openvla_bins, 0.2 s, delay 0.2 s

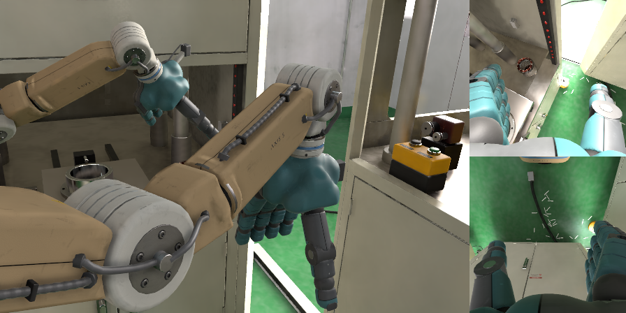R 90 158 691, -4 93 37, -41 -35 84, 156, tips 0 -96 181, 43 93 184, 14 93 184, -14 93 184, -43 93 184. L -128 -96 1089, 30 48 83, 76 40 -51, 156, tips 0 97 180, 43 -93 183, 14 -93 183, -14 -93 183, -43 -93 183. Camera 636, 4 -93 -37

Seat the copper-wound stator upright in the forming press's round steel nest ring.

128 128 128 128 128 128 255 128 128 128 128 128 128 128 128 128 128 128 128 128 128 128 128 128 128 128 128 128 255 128 128 128 128 128 128 128 128 128 128 128 128 128 128 128
